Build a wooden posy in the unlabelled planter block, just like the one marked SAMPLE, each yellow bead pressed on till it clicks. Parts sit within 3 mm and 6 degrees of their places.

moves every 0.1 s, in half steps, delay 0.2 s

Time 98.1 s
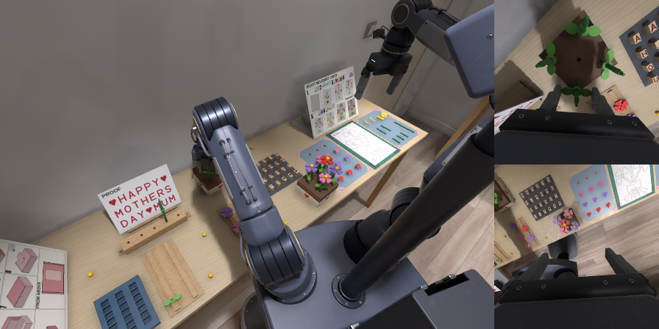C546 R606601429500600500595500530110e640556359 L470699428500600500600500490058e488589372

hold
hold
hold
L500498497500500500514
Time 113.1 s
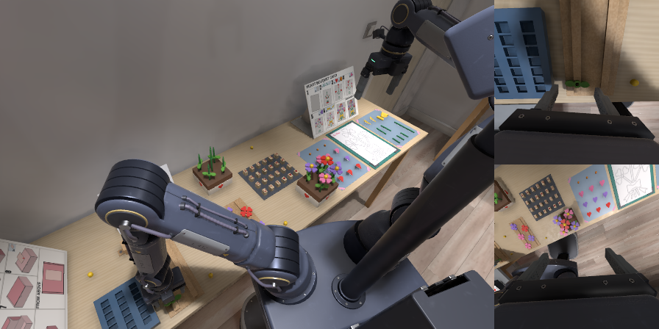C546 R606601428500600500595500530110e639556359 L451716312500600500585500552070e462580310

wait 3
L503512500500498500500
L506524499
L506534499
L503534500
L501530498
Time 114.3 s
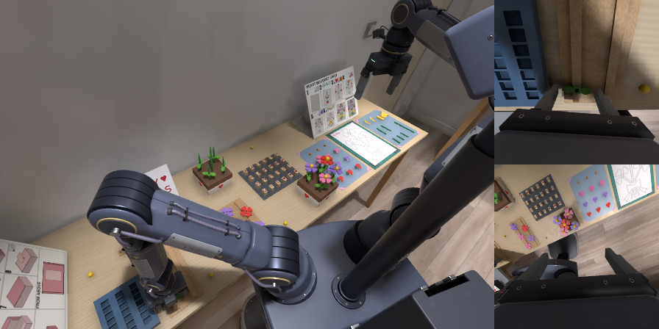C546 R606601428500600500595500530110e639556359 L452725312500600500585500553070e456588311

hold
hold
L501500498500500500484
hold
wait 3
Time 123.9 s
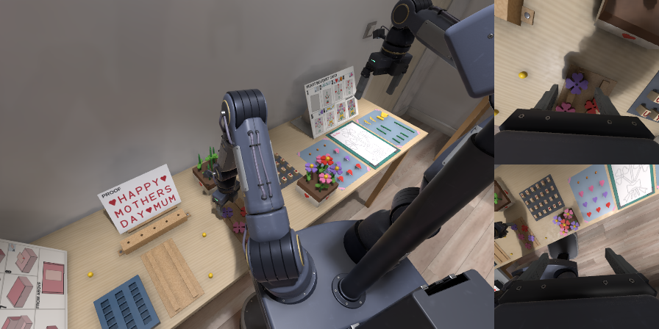C546 R606601429500600500595500530110e639556359 L491716396499600500559500581070e504583375

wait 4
L500512497500500500494
L501526498
L502536497498500499500
L501534498501500498504
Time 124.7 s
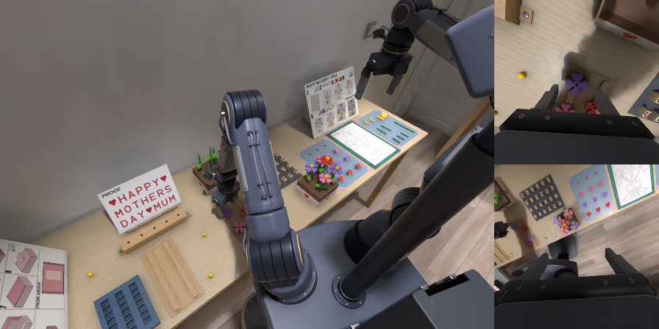C546 R607601428500600500595500530110e639556359 L491718396499600500559500580070e504584375

L500530497
L500522497500500500500
L501514498
L501508498
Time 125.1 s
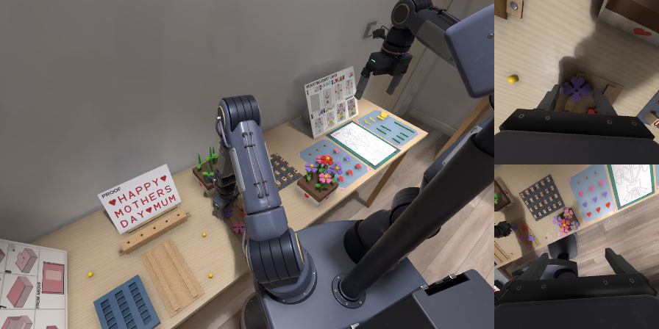C546 R606601429500600500595500530110e639556359 L491725396500600500559500580064e501590379

hold
hold
hold
L498498499500500500483
hold
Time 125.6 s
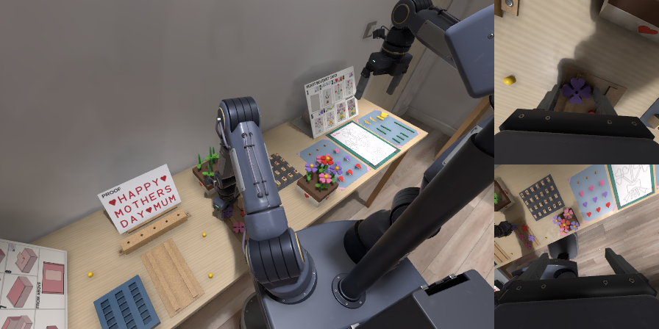C546 R607601429500600500595500530110e640556359 L491727396500600500559500580064e501592380

hold
hold
hold
hold
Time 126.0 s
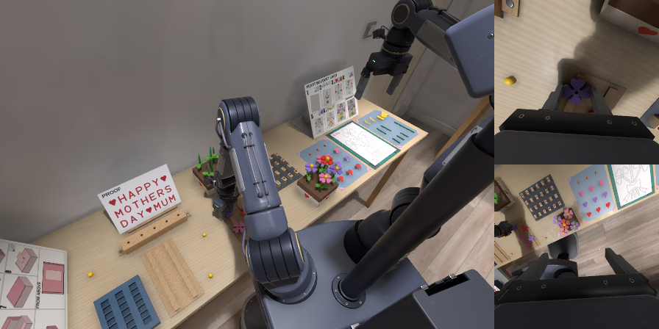C546 R607601429500600500595500530110e640556359 L491726396500600500559500580052e501592380

L501488498500502500494
L502466501
L498440516500506500500
L493422538500510500500
L490414555500510500500
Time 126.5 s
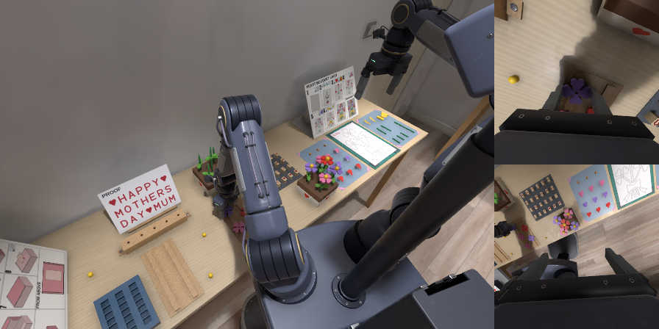C546 R606601429500600500595500530110e640556359 L491722396500600500560500580052e502589379

L488414564500510500500
L488414571500508500500
L487416576500510500500
L486420573500510500500
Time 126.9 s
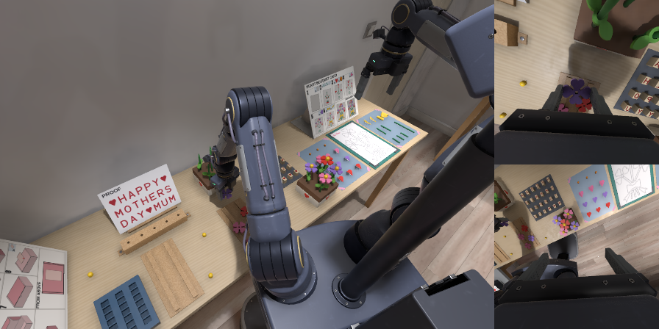C546 R607601429500600500595500530110e639556359 L489705408500600500566500575052e507580372

L485418575502510501500
L486418573502510501500
L488420574500508500500
L488424574501508498500
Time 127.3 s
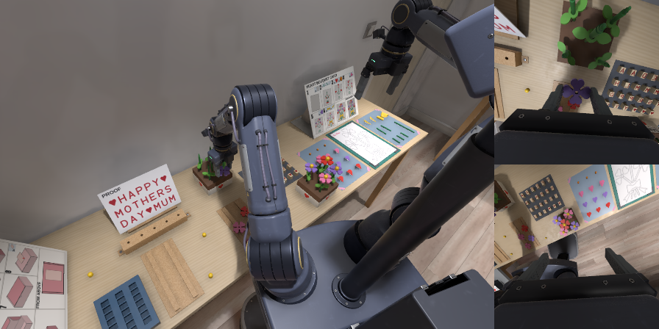C546 R606601429500600500595500530110e639556359 L486688424500600500571500571052e509577370

L487434569501510498500
L489454557500510500500
L494490531500508500500
L499512512500506500500
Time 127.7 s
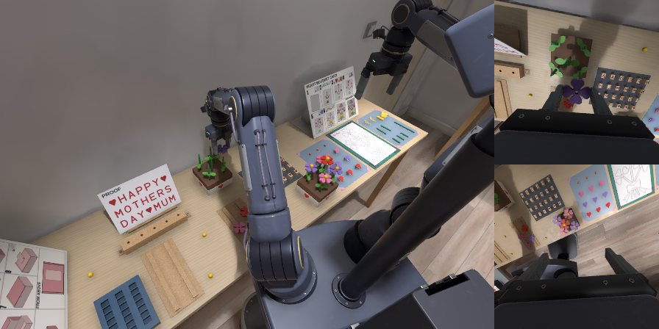C546 R607601429500600500595500530110e640556359 L484675437500600500575500566052e508579372

L499512502
hold
hold
L501500498
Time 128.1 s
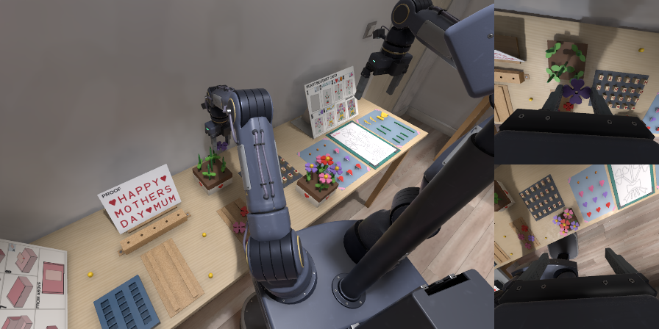C546 R607601429500600500595500530110e640556359 L483674442500600500578500563052e508583375

hold
hold
L500498497
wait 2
L503520492e508506506
L509542489
L510554487
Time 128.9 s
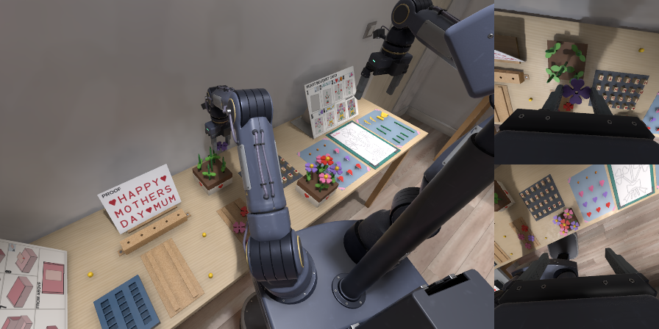C546 R607601429500600500595500530110e640556359 L483675442500600500578500563052e508583375

L507548491
L503538492
L501524496
L500516497
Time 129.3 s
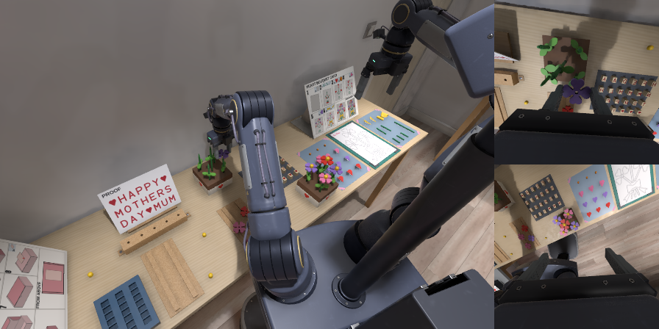C546 R607601429500600500595500530110e640556359 L485685440500600500578500563052e509585377

L500514497
L501514498
L500512500
hold
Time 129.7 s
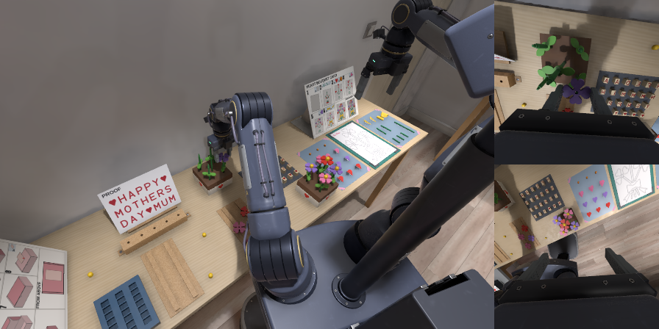C546 R607601429500600500595500530110e640556359 L485689440500600500578500563052e508587379

hold
hold
hold
L500498497502500501515
L500498497502500501511
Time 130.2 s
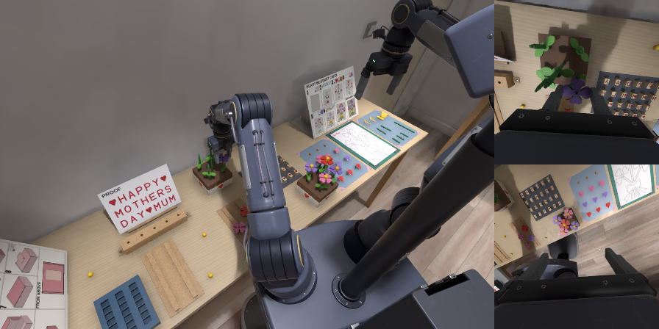C546 R607601429500600500595500530110e640556359 L485690440500600500578500563052e508588379

hold
hold
hold
hold
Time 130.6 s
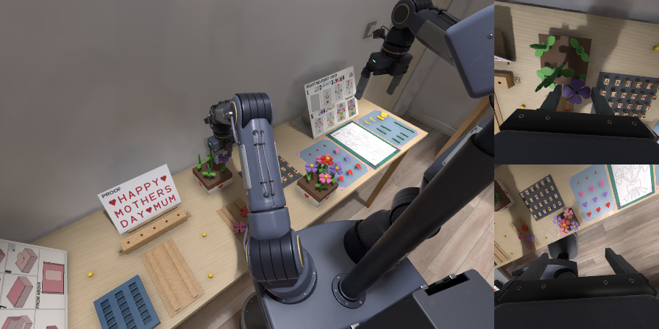C546 R607601429500600500595500530110e640556359 L485690440500600500578500563064e508588379

L501496498
L501478498
L503460492
L523466464500498500500
L543490432500494500500
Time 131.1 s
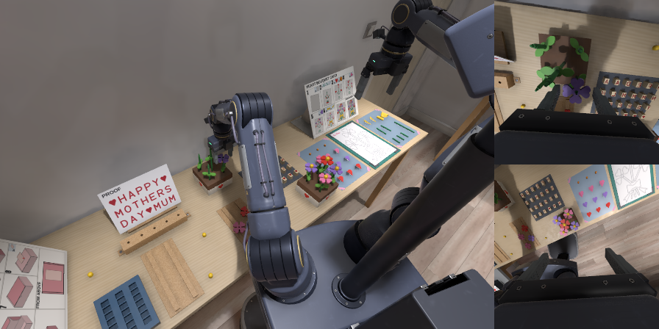C546 R607601429500600500595500530110e640556359 L485689440500600500578500563063e509587379

L556514415
L556530412500496500500
L557540413498496499500
L556542415500496500500
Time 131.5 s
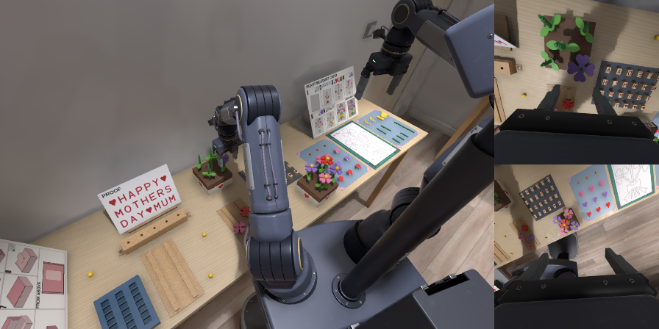C546 R607601428500600500595500530110e640556359 L492686429500600501576500565063e512578372

L555542416500496500500
L555542413500496500500
L555542413500496500500
L555542413500496500500
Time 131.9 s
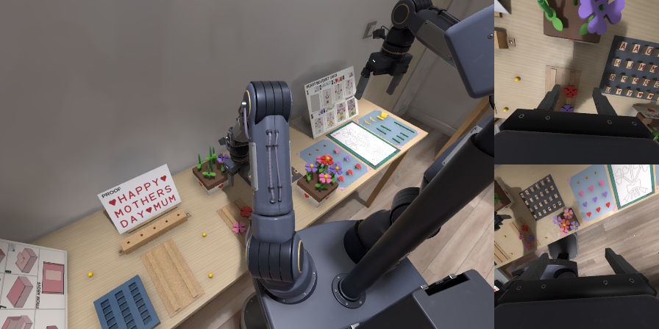C546 R607601429500600500595500530110e639556359 L503695412500600501574500567063e517573367

L555544413
L554544418498498499500
L549546424498496499500
L542544433
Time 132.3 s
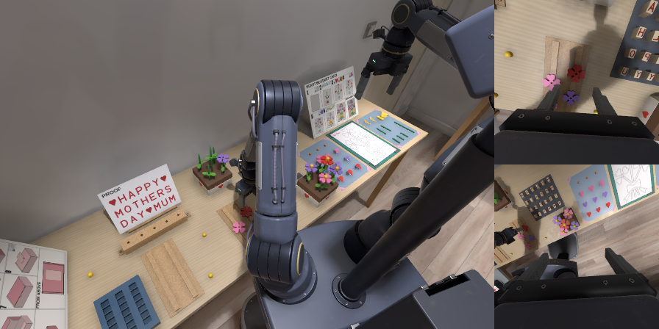C546 R607601429500600500595500530110e639556359 L514704394499600501572500569063e522572367

L528542454500496500500
L516534477
L503522492
L500510497
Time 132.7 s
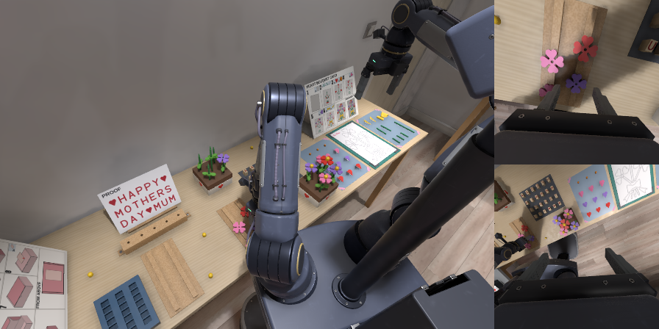C546 R607601429500600500595500530110e639556359 L523713381499600500571500571063e526577372

hold
hold
hold
hold
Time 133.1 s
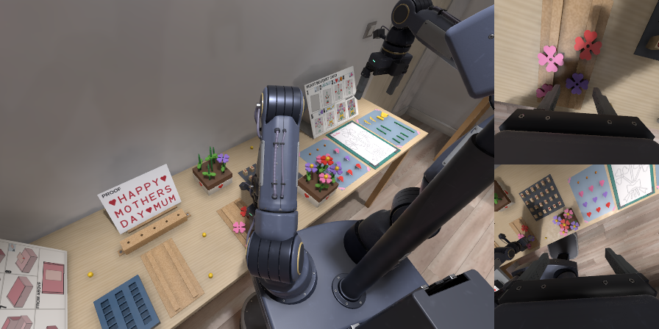C546 R607601429500600500595500530110e639556359 L523716381500600500570500571063e525580375

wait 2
L501512498
L503526500
L501536498500498500500
L501536498
L500530497
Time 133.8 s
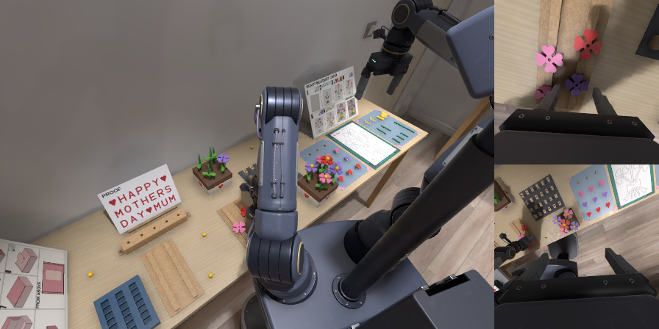C546 R607601429500600500595500530110e639556359 L524719381500600500570500571063e525582377

L501522498
L500514497
L500508497
hold
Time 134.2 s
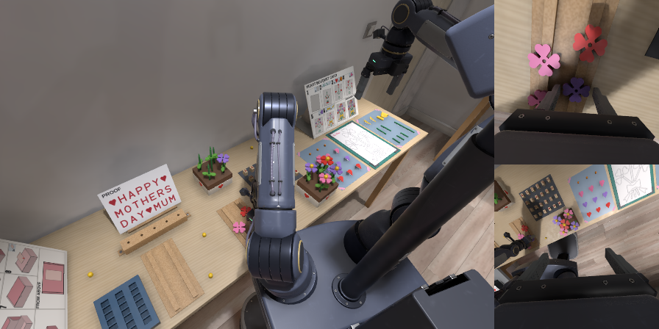C546 R607601429500600500595500530110e639556359 L524725381500600500570500572063e524588382

hold
hold
L500498500500500500483
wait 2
L500500497
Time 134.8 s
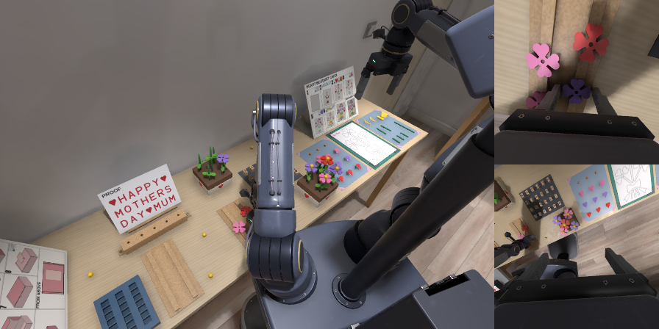C546 R607601429500600500595500530110e639556359 L524726381500600500570500572063e524590382

hold
hold
L498488499
L496468502
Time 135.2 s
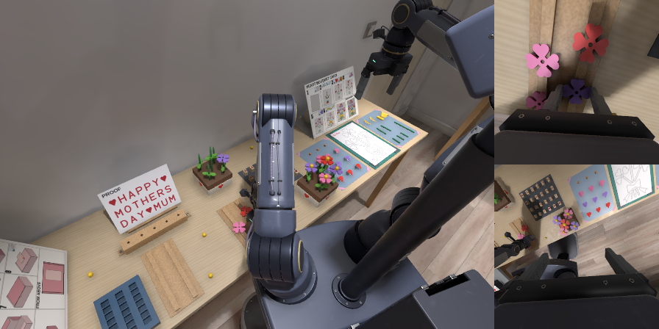C546 R607601429500600500595500530110e639556359 L524726381500600500570500572052e524590382

L483446515501502498500
L464432530500504500500
L448426548
L437428558500502500500
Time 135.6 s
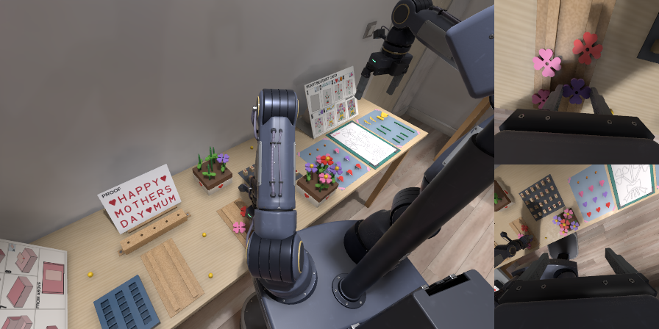C546 R607601429500600500595500530110e639556359 L522719383500600500570499571052e523584378

L433434560500502500500
L431434563500502500500
L433436564500504500500
L431438563
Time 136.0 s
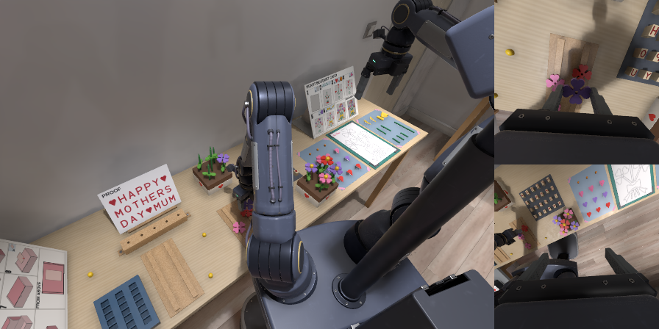C546 R607601429500600500595500530110e639556359 L509705395500600500572500570052e518574368

L432440561500502500500
L431438563500502500500
L434438562500504500500
L434438562
